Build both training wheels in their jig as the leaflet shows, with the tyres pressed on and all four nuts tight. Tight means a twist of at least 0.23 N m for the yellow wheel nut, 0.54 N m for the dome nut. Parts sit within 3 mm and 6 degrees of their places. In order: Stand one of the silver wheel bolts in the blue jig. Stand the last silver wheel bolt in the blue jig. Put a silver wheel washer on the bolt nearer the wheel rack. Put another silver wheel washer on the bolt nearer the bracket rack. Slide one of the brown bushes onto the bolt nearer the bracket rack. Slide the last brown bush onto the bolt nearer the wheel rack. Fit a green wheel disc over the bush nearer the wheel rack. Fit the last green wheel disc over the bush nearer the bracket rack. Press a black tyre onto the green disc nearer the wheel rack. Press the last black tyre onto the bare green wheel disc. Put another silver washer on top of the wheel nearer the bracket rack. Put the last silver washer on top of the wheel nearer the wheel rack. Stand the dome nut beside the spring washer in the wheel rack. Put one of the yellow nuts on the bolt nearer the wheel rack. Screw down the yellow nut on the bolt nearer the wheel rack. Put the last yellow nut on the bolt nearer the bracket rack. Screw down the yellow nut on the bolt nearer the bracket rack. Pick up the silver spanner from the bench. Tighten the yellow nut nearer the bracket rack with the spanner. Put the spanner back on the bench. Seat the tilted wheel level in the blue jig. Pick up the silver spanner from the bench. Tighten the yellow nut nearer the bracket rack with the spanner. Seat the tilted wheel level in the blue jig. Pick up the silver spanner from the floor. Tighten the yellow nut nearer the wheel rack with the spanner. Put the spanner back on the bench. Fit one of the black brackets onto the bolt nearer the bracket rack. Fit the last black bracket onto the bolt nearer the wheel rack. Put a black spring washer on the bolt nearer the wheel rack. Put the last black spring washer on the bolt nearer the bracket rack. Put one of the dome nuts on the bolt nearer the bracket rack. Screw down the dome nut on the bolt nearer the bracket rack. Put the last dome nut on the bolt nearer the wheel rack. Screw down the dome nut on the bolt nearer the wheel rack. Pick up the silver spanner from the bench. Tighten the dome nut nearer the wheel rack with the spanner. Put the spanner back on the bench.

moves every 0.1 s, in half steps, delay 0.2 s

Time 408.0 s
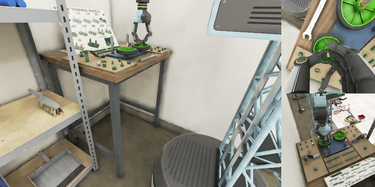C529 R504530489500600500403500523013t500481675i530506676m500517679r470507676e538365434

R500500500500602500500
R500500498500602500500
R500500498500604500500
R500500500500602498500m500491496
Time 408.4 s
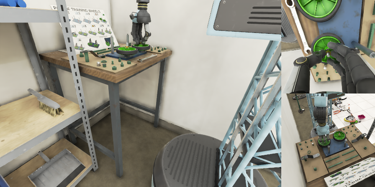C529 R504530489500600500443500582013t500481675i530506676m500517679r470507676e530366429

R500500500500602498500
R500500500500602500500
R500500500500604500500
R500500500500602500500
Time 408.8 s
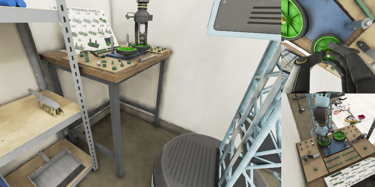C529 R504530489500600500513500599012t500481675i530506676m500517678r470507676e522368422

R498500500500602500500e448520463
R500500498500602500500
R500500498500602500500
R500500500500602498500
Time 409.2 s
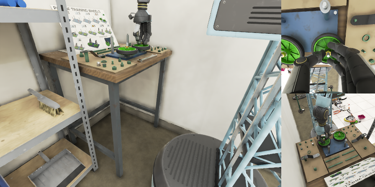C529 R504530489500600500576500565013t500481675i530506676m500517678r470507676e512372416

R500500500500604498500
R498500500500604500500
R500500500500602500500
R500500500500600500500
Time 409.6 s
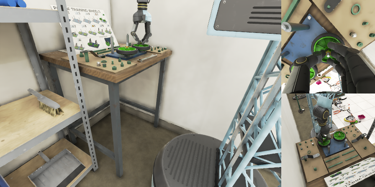C529 R504530489500600500600500498013t500481675i530506676m500517678r470507676e503377409

R500500500500586500500
R500500500500552500500
hold
hold
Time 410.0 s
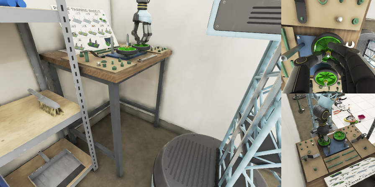C529 R504530489500600500579500438012t500481675i530506676m500517678r470507676e496382405

Rt500504499m500492498
R500498500t500502499m500496499
Rt500499500m500501500
Ri500501500r500501500
Rt500499500
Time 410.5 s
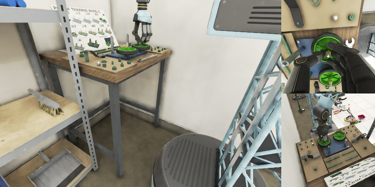C529 R504530489500600500577500436014t500481676i530506676m500518679r470507676e496382405

Rt500499500i500502500m500501500r500502500
Rt500498500i500503500m500502500r500503500
Rt500494500i500508501m500506500r500508501
Rt500491500i500515501m500508499r500515501
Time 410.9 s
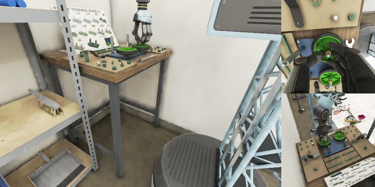C529 R504530489500600500577500436017t500479676i530508676m500519679r470509676e496382405

Rt500491500i500517501m500508499r500516501
Rt500495500i500513501m500504500r500512501
hold
hold
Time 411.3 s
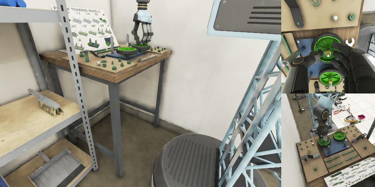C529 R504530489500600500577500436033t500471676i530524677m500527678r470524677e496382405

hold
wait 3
R500500500500472500500
R500500500500434500500
R502498500500406500500e534472523
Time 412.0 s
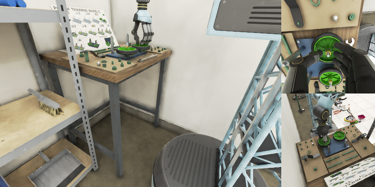C529 R504530489500600500577500437034t500470676i530526678m500528678r470526678e497381405

R500498500500400500500
R498500500500398500500
R500500500500398500500
R502500500500396500500
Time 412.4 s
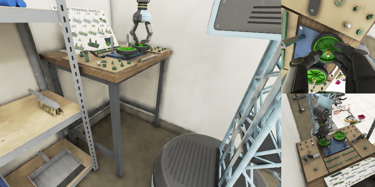C529 R504530489500600500600500496034t500470676i530526678m500528678r470526678e504376411

R500498498500394500500
R500498500500394502500
R500498500500392502500
R502500500500392500500
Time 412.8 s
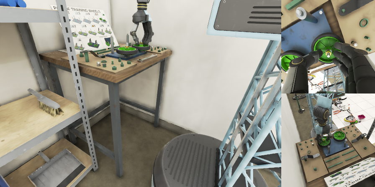C529 R504530489501600500576499565034t500470676i530526678m500528678r470527678e514370417

R500500500500390500500
R500500500498390500500
R500498500500390500500
R500500500500390500500
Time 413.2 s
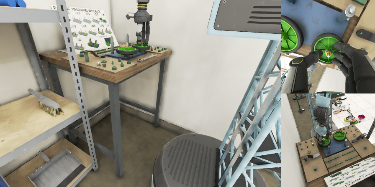C529 R504530489500600500509500600034t500470676i530526678m500528678r470527678e524367424

R500498498500390500500e541492529
R502500500498390500500
R500500500498390500500
R500500500500390500500
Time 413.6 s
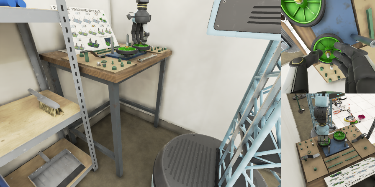C529 R504530489500600501436500577034t500470676i530526678m500528678r470527678e532365430

R500500500500390502500
R500500498500390502500
R502500500500390500500
R500500500500390500500
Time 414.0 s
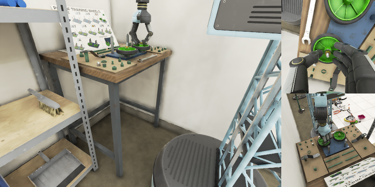C529 R504530489500600500400500509034t500470676i530526678m500527678r470527678e542365437

R500500500498390500500
R500500500498390500500
R500500500500390500500
R500500500500390500500e542508527
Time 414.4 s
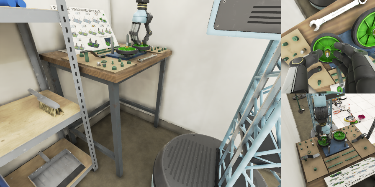C529 R504530489500600500423500436034t500470676i530526678m500528678r470527678e551366443

R502500500500390500500
R500500500500390502500
R500500500500390502500
R500500500500392500500
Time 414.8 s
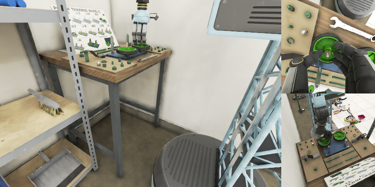C529 R504530489500600500491500400034t500470676i530526678m500527678r470527678e560368449

R500500500500392500500
R500500500500400500500
R502500500500436500500
hold
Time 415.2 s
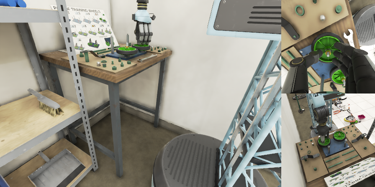C529 R504530489500600500563500422034t500470676i530526678m500527678r470527678e570371456

hold
Rt500502500i500499500m500498500r500499500
Rt500505500i500495500m500495500r500495500
Rm500495500
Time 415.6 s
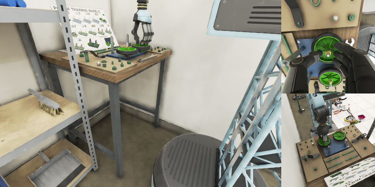C529 R504530489500600500577500436034t500470676i530526678m500527678r470527678e571372457

Rt500505500i500495500m500495500r500495500
Rt500505500i500495500m500494500r500495500
Rt500505500i500495500m500495500r500495500
Rt500505500i500495500m500494500r500495500
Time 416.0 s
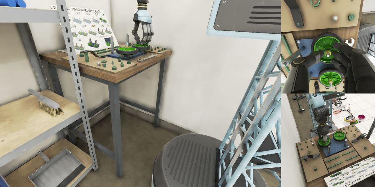C529 R504530489500600500576500436023t500475676i530521678m500522678r470522678e571372457

Rt500505500i500495500m500494500r500495500
Rt500505500i500495500m500498500r500495500
Rt500499500i500495500m500500499r500495500
Rt500499500i500495500r500495500
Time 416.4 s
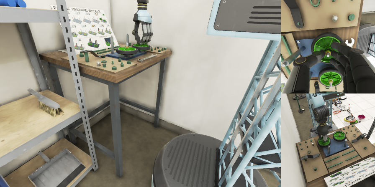C529 R504530489500600500576500435014t500480676i530516678m500517679r470516678e571372457

Ri500495500r500495500
Ri500495500r500495500
Rt500502499i500500499r500500499
Rt500505498i500500499m500498499r500500499
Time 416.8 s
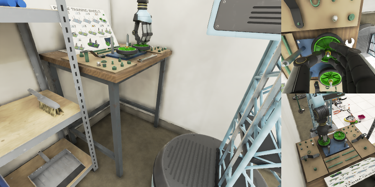C529 R504530489500600500576500435016t500479676i530510678m500518678r470510678e571372457

R500502500t500508497i500499499m500496499r500499499
R500502500500506500500t500508497
R498500500500540500500m500495499
R498500498500578500500t500505498m500494498
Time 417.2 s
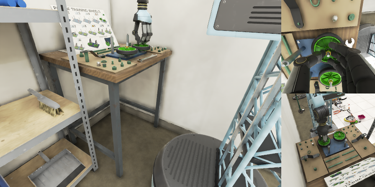C529 R504530489500600500576500435013t500482675i530509677m500518678r470509677e571372457

R498500498500600500500
R500500500500604500500i500499500m500493498r500499500
R502500500500604500500
R500498500500604500500
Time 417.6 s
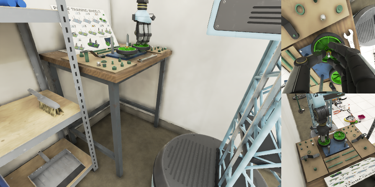C529 R504530488500600500532500405013t500483675i530508677m500519678r470508677e563369452

R500498500500604500500
R500500500500604500500
R500500500500604500500e450490465
R500500500500604500500
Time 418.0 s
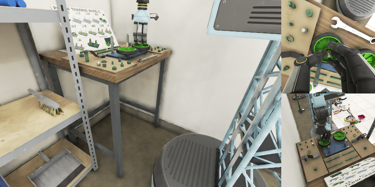C529 R504530489500600500460500408013t500483675i530507677m500519678r470507677e555366446

R498500500500604498500
R500500500500604498500
R500500500500604500500
R500500498500604500500
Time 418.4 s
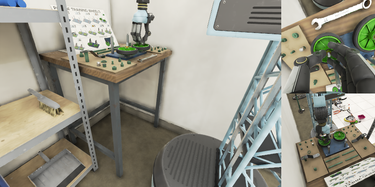C529 R504530489500600500408500460013t500483675i530507677m500519678r470507677e545365439

R500500500500604500500
R500500500500604498500
R500500500500604498500
R500500500500604500500t500504499m500492497
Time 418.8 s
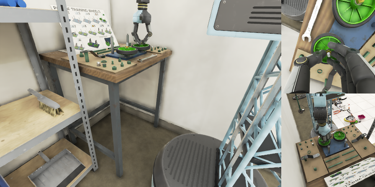C529 R504530489499600500405499532013t500483675i530507677m500519678r470507677e537365433

R500500500500604500500
R500500500500604500500
R500500500500602500500
R500498500500602500500
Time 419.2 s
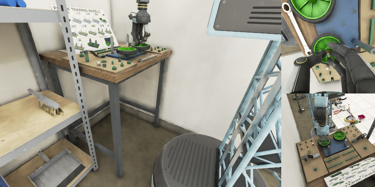C529 R504530489500600500452500588013t500482675i530507677m500518678r470507677e529366428

R500498500500604498500
R500500500500604498500
R500500500500604500500
R500500500500598500500e454518466
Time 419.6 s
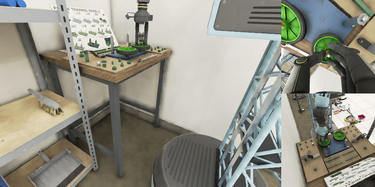C529 R504530489500600500523500597013t500482675i530507677m500518678r470507677e520368421

R500500500500564500500
hold
hold
hold
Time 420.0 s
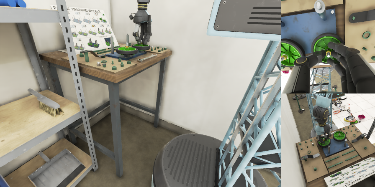C529 R504530489500600500571500570013t500482675i530507677m500518678r470507677e514371417

hold
R500498500500540500500
R500498500500582500500
R498500498500604498500
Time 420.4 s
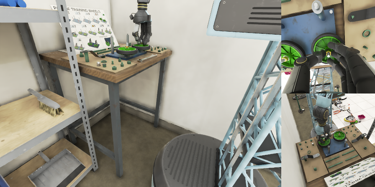C529 R504530489500600500572500569013t500482675i530507677m500518678r470507677e513371416

R500500498500604498500
R500500500500602500500
R500500500500600500500
R500498500500600500500
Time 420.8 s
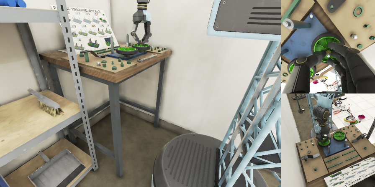C529 R504530489500600500600500505013t500482675i530507677m500518678r470507677e504377410

R500498500500598498500
R500498500500568500500e466526477
R500500500500530500500
hold
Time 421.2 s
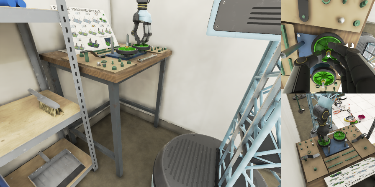C529 R504530489500600500580500440013t500482675i530507677m500518678r470507677e496382405

hold
hold
Rt500503499m500495498
Rt500501500m500499500
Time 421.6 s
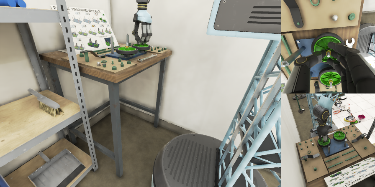C529 R504530489500600500577500436014t500482676i530507677m500519678r470507677e495383404

Rt500499500i500501500m500501500r500501500
hold
Rt500499500i500502500m500501500r500502500
Rt500499500i500502500m500501500r500502500
Rt500495500i500505500m500504500r500505500
Rt500490500i500512501m500507500r500512501
Rt500489500i500516501m500510500r500516501
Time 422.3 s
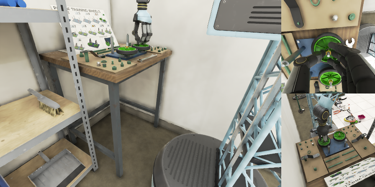C529 R504530489500600500577500436018t500479676i530509677m500521678r470509677e495383404

Rt500493500i500514501m500507500r500514501
Rt500497500m500503500
Rt500501500i500504500m500499500r500504500
Rt500501500i500502500m500498500r500502500
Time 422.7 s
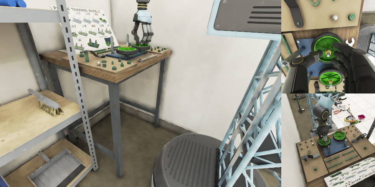C529 R504530489500600500577500436036t500470676i530525678m500529678r470525678e495383404

hold
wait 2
R500500500500486500500
R500500500500448500500
R502500500500416500500
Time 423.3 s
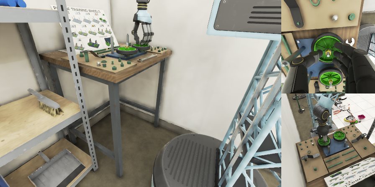C529 R504530489500600500577500436033t500471676i530527678m500527678r470527678e496383404

R502498502500402500500
R500498500500400500500
R498498500500398500500
R500498500500396500500
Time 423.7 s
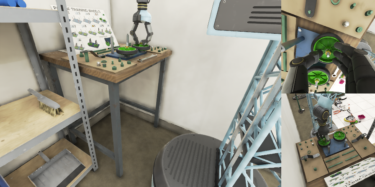C529 R504530489501600500599499488033t500471676i530527678m500527678r470527678e503377410

R500498500500394502500
R500500498500394502500
R502500500500394500500
R500500500500392500500
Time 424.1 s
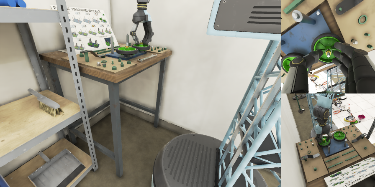C529 R504530489500600500581500559033t500471676i530527678m500527678r470527678e513371417

R500498500500390500500
R502498500500390500500
R500498500498390500500
R500500498498390500500e543490531
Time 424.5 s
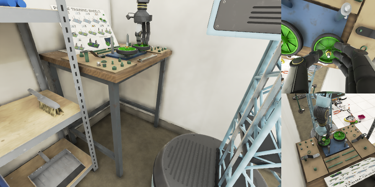C529 R504530489500600501517499599033t500471676i530527678m500527678r470527678e523367423

R500500500500390502500
R500500500500390502500
R500500500500390500500
R500500500500390500500
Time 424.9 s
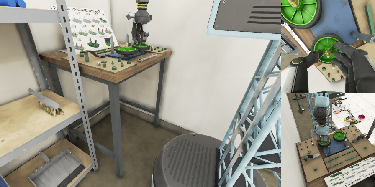C529 R504530489500600501442499582033t500471676i530527678m500527678r470527678e532365430

R500500500500390500500
R502498500498390500500
R500500500498390500500
R500500500500390500500
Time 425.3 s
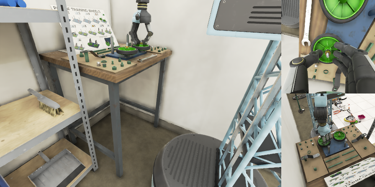C529 R504530489500600501401500517033t500471676i530527678m500527678r470527678e541365436

R500500500500390500500
R500500500500390500500e542504527
R500500500500390502500
R500500500500390502500
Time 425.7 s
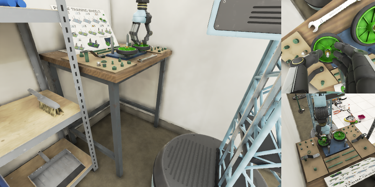C529 R504530489500600500418500442033t500471676i530527678m500527678r470527678e550365442

R502500500500390500500
R500500500500390500500
R500500500500390500500
R500500500500390500500
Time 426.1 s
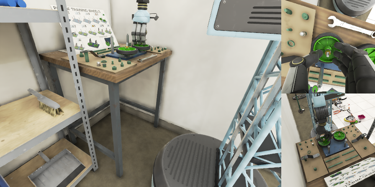C529 R504530489500600500483500401033t500471676i530527678m500527678r470527678e559367449

R500500500500390500500
R498500500500392500500
R500500500498422500500
R500500500500464500500
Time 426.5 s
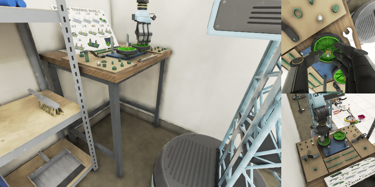C529 R504530489500600500558500418033t500471676i530527678m500527678r470527678e569371455

R500500500500492500500
Rt500501500m500499500
Rt500504500i500496500m500495500r500496500
Rt500505500i500495500m500494500r500495500
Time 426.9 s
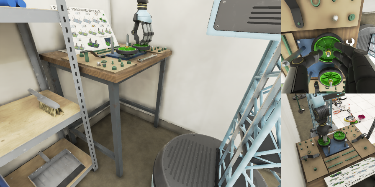C529 R504530489500600500577500436033t500471676i530527678m500527678r470527678e571372457

R500500498t500505500m500494500
Rt500505500i500495500m500494500r500495500
Rt500505500i500495500m500494500r500495500
Rt500505500i500495500m500494500r500495500
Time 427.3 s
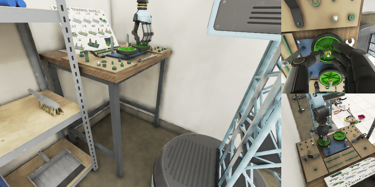C529 R504530489500600500577500436023t500475676i530522678m500522678r470522678e571372457

Rt500505500i500495500m500494500r500495500
Rt500505500i500495500m500499499r500495500
Rt500499500i500495500r500495500
Rt500499500i500495500r500495500
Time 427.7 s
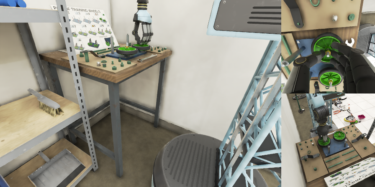C529 R504530489500600500576500436014t500480676i530517678m500517679r470517678e571372457

Ri500495500r500495500
Ri500495500m500499500r500495500
Ri500495500r500495500
Rt500504499i500500499r500500499
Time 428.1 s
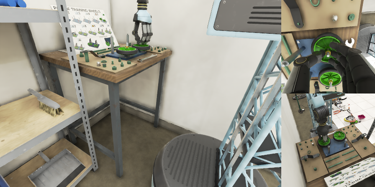C529 R504530489500600500576500436016t500479676i530511678m500518678r470511678e571372457

Rt500507498i500500499m500497499r500500499
Rt500509496i500499498m500495498r500499498
R500502500500530500500t500508497
R500502500500570500500m500494498
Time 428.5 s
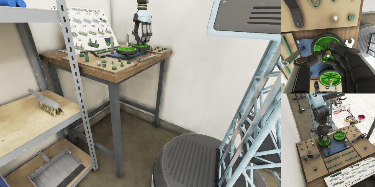C529 R504530489500600500576500436014t500481676i530509677m500518678r470509677e571372457

R498500498500598500500i500499500m500493498r500499500e453478468
R498500500500604500500
R500500500500606500500
R500500500500606500500
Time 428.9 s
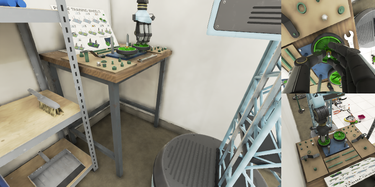C529 R504530489500600500536500407013t500483675i530507676m500519678r470507676e563369452

R500500500500606500500
R500500500500604500500
R500500500500604498500
R500500500500606498500
